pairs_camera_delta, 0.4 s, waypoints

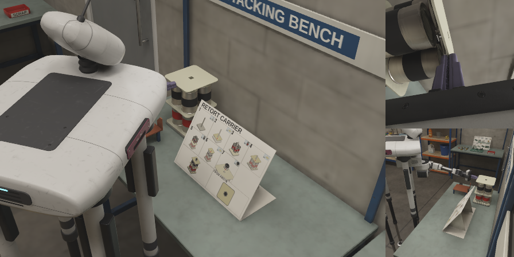R -86 -190 1891, 89 -28 36, 0 -80 -60, 2. Base. Camera 2040, 0 -80 -60

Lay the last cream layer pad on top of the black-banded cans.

position x=+0 y=+16 z=+12 rotation rx=-0.2 ry=-0.4 rz=-0.3 grip=-2 | base forward=+0 left=+0 turn_left=+0.0
